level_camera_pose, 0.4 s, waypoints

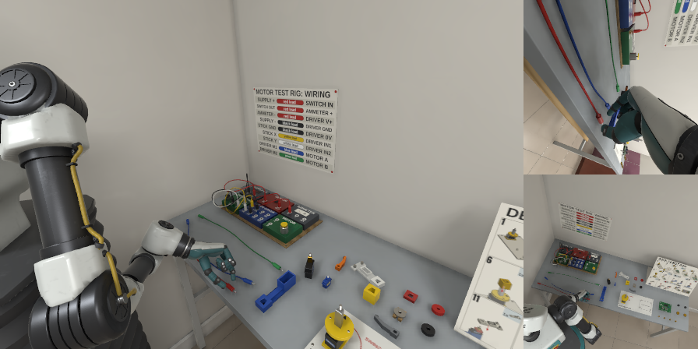R -136 550 528, 49 71 -50, 71 0 70, 10, tips 15 29 125, 16 64 126, 6 44 74, -10 40 66, -21 39 60. Base. Camera 580, -3 41 91, 100 7 0
R466638382549571450571500570010t500500500i500500500m500500500r500500500l500500500 B500500500

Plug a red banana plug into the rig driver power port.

R466643382553565446571500571000t500508500i501490500m500499499
